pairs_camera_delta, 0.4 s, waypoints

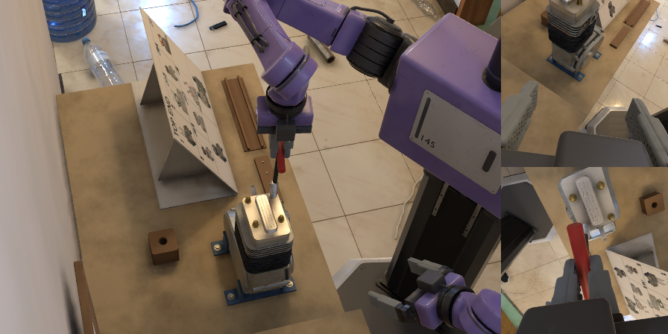R 54 -34 1452, -4 59 81, -100 2 -7, 13. L 257 204 1392, -56 -15 82, 75 -51 42, 94. Base. Camera 1592, 5 -59 -80

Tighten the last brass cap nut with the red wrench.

R: position x=-2 y=+1 z=-1 rotation rx=-0.4 ry=+6.0 rz=+8.0 grip=-3 | L: position x=+0 y=+1 z=+1 | base forward=+0 left=+0 turn_left=+0.0
